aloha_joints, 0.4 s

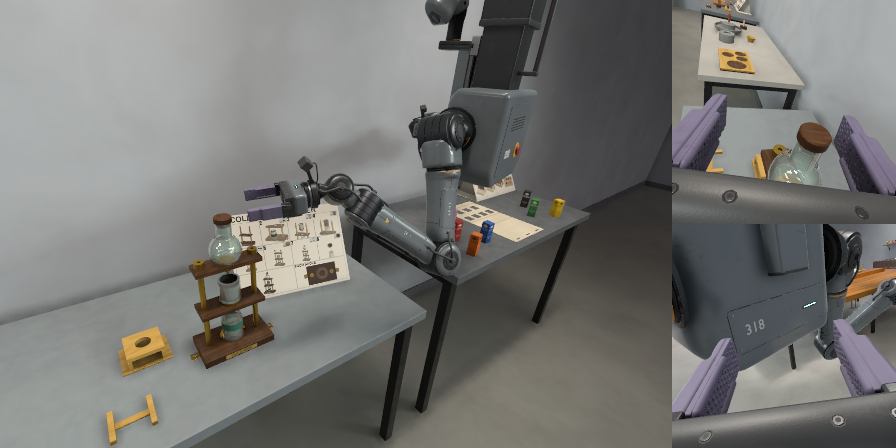R joints 53 71 -58 130 -30 78 -120, 227 -136 529, -71 70 10, 70 71 4, 81. L joints -18 8 68 133 -16 -45 -145, 260 717 451, 54 83 -12, 84 -54 8, 93. Torso joints 453. Base. Camera -353 1162 757, 57 -70 -42, -76 -65 5
[-0.311, 0.131, 1.187, 2.315, -0.286, -0.780, -2.532, 0.99, 0.923, 1.245, -1.019, 2.277, -0.526, 1.364, -2.086, 0.86, 0.453, 0.000, 0.000, 0.000]

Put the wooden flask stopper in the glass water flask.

[-0.716, 0.238, 1.505, 2.265, -0.836, -0.557, -2.019, 0.99, 0.925, 1.244, -1.018, 2.275, -0.527, 1.365, -2.086, 0.86, 0.453, 0.000, 0.000, 0.000]
